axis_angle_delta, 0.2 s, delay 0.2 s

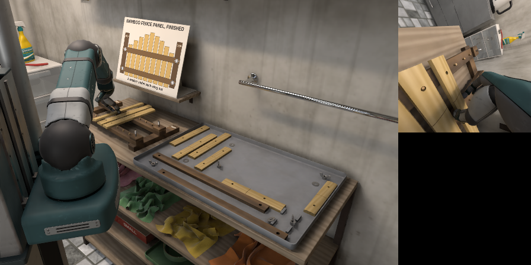R 139 751 62, 48 13 -87, -55 82 -18, 18, tips 14 24 124, 15 71 126, 6 45 63. Base. Camera 202 -667 650, 21 86 -46, 97 -23 0

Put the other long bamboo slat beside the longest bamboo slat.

position: 0.0 0.0 -0.2; rotation: -0.09 0.55 0.83 0.1; gripper: 3.1; thumb: 0.1 -1.0 0.0; index: 0.1 0.5 -0.1; middle: 0.0 0.0 0.6
base: 0.0 0.0 0.0
